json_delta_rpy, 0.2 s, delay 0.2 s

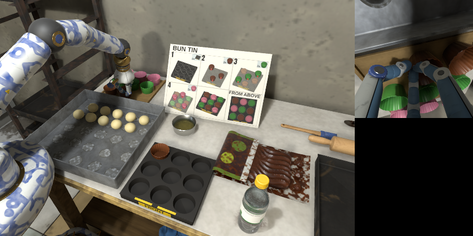R 694 20 47, 14 18 -97, 56 79 23, 2, tips 0 -13 146, 5 3 147, -7 3 147. Base. Camera -77 -647 706, 68 35 -64, 44 -90 -3

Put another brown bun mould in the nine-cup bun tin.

{"arm": {"position": {"x": -9.6, "y": -14.3, "z": 26.2}, "grip": 0.00}}
